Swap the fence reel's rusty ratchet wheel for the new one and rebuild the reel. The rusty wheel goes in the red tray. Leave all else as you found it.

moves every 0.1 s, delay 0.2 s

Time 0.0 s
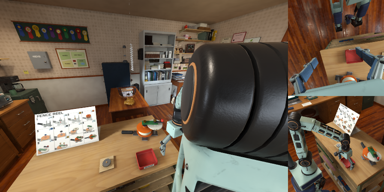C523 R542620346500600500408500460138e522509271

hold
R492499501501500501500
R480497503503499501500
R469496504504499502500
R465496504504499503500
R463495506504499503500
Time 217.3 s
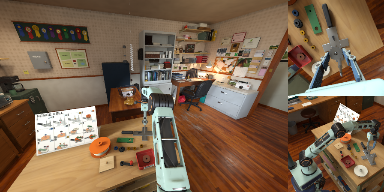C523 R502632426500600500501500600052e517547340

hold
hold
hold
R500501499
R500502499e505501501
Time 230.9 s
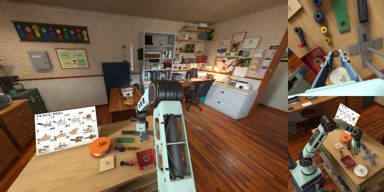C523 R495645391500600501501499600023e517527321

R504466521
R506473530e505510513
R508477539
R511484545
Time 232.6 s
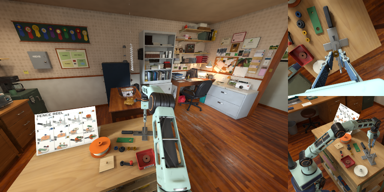C523 R502627425500600500501500600023e517546340

R500507499
R500508500
R500508500
R500507500
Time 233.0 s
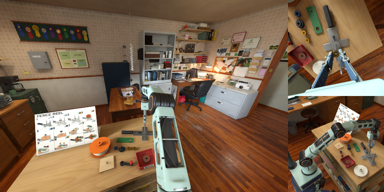C523 R502630425500600500501500600023e517546340

R500506500
R500505500
hold
hold
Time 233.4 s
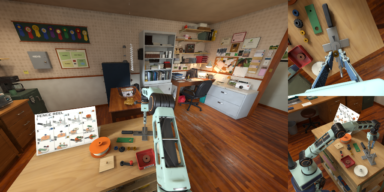C523 R502633425500600500501500600023e517547340

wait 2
R500502500
R500503500
R500504500
R500505500
R500506500
hold
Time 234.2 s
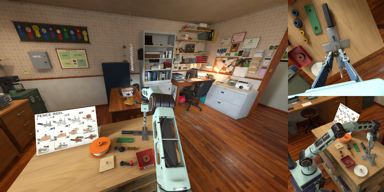C523 R502633426500600500501500600023e517547341

hold
R500504500
R500502500
hold
hold
R499502500
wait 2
R499503500
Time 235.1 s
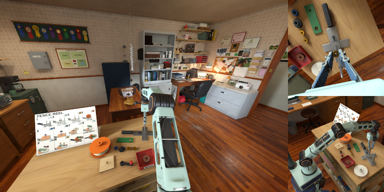C523 R502633425500600500501500600023e517547340

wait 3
R499501500
R499500500
R499499500
hold
hold
R500499501
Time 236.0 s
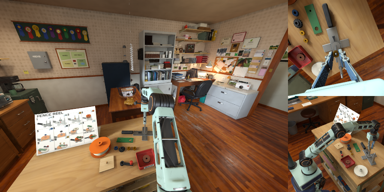C523 R502633425500600500501500600023e517547340

hold
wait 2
R501500500
hold
hold
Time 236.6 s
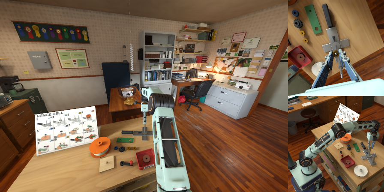C523 R502633425500600500501500600023e517547340

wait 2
R500501500
R500502500
R500502500
R500502500
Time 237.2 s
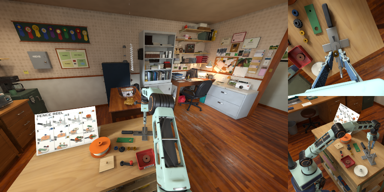C523 R502633426500600500501500600023e517547340

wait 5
R499501500
hold
R499501499
hold
R500500499
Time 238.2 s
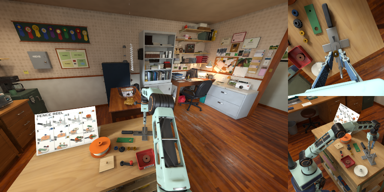C523 R502634425500600500501500600023e517547340

hold
R501500499
hold
R501499500
hold
R501500500
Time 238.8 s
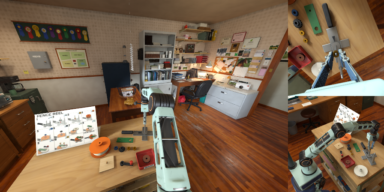C523 R502634425500600500501500600023e517547340

R501500501
R500500501
hold
hold
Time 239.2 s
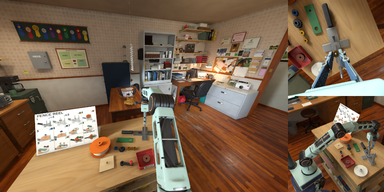C523 R502634425500600500501500600023e517547341

hold
R500500499
hold
hold
hold
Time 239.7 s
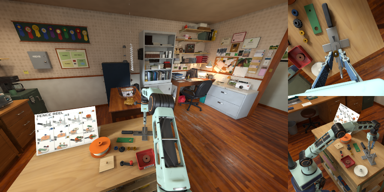C523 R502634425500600500501500600023e517547340

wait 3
R500501500
R501503500
R501504500
R500504499
R500504499
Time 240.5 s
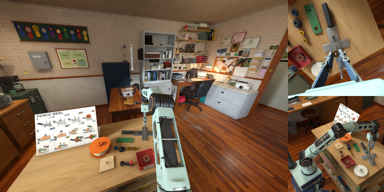C523 R502635425500600500501500600023e517547340

R500504500
R500503500
R500503500
hold
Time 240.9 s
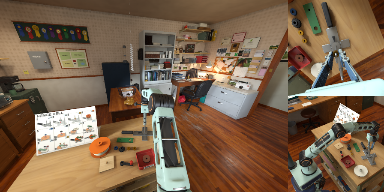C523 R502636425500600500501500600023e517547341

hold
hold
R500504500
R500509500
R500514500
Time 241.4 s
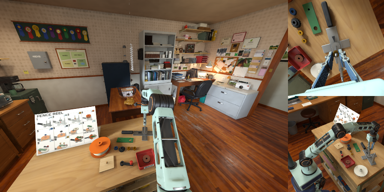C523 R502637425500600500501500600023e517548341

R499518500
R500521500
R500521500e504507505
R500520500
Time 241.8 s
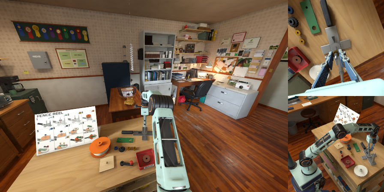C523 R502643425500600500501500600023e517549342

R500519500
R499520499
R500519499
R500517499
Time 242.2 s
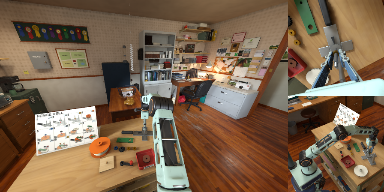C523 R502652425500600500501500600023e518553344

R500515499
R500511499
R500507499
R501504499
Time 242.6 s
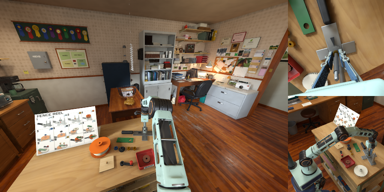C523 R502659425500600500501500600023e518555345

hold
hold
R500502499
R500501499499500500521
hold
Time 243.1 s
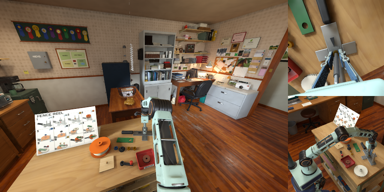C523 R502661425500600500501500600023e518556346

R500501499500500500500
hold
hold
hold
